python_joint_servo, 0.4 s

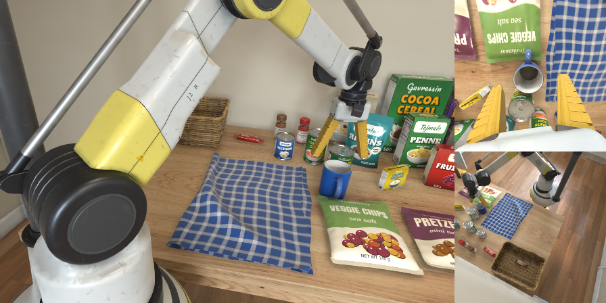R joints -7 45 117 0 90 -49, 697 82 886, 0 0 -100, -83 56 0, 110. Torso joints 41. Camera -12 -364 1284, 52 72 -46, 82 -56 5
arm.servo_j([-0.122, 0.788, 2.044, -0.001, 1.575, -0.858])
arm.gripper.move(0.110)
torso.move(0.041)

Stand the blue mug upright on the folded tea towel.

arm.servo_j([-0.118, 0.869, 2.163, 0.000, 1.572, -0.860])
